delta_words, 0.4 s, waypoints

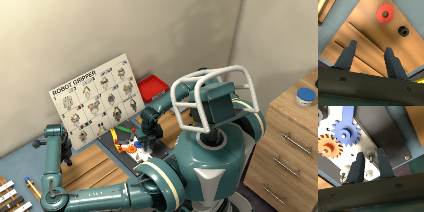R 1 1346 1073, 0 100 0, 94 0 35, 24. L -345 1278 913, 0 100 0, 30 0 95, 52. Base. Camera 1386, 2 71 70, 100 -3 0

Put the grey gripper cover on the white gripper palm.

R right 15 up 57 away 38 tipaway 0 open 6 L right 0 B500500500
